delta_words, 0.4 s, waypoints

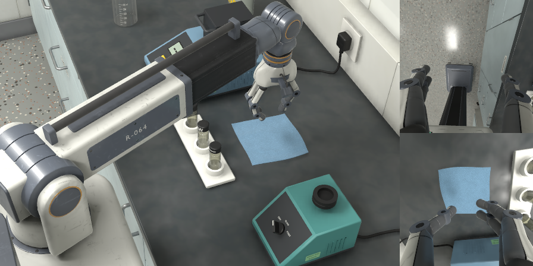R 170 1043 1091, 1 100 1, -96 1 -29, 36, tips 0 -27 146, 12 26 146, -12 26 146. L -526 873 1190, 0 100 0, 93 0 36, 126, tips 0 75 145, 12 -74 147, -12 -74 147. Camera 1134, 1 72 70, 100 -1 0

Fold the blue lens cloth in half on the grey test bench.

R right 3 down 41 near 9 tipaway 0 open 1t500500500i500500500m500500500 L right 0 tipaway 0
